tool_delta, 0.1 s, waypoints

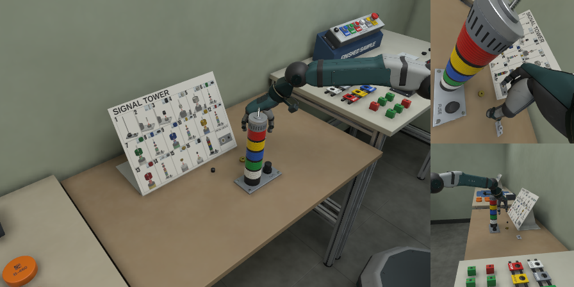R 146 670 964, 6 99 11, -99 4 14, 46, tips 15 5 124, 15 88 126, 6 43 74. Base. Camera 827, 0 61 80, 100 -1 0

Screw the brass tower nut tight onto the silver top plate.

R493529556496509515501t500499500i500501500m500500499 B500500500
